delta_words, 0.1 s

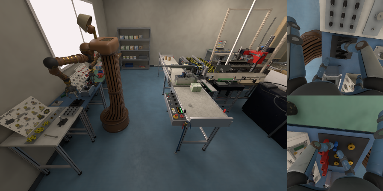R -1066 1043 2009, -9 99 -11, 76 0 -64, 22, tips 0 -21 179, 146 0 157, 0 21 179, -146 0 157. L -1003 903 1253, 0 100 0, -61 0 -80, 59, tips 0 40 179, 140 0 163, 0 -39 179, -145 0 159. Base. Camera 1101, 0 58 82, 100 0 0

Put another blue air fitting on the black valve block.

R right 1 down 18 away 1 tipaway 0 open 1t500501499i500500500m500500500r500500500 L right 0 close 1t500500500i506500494m500500500r499500500
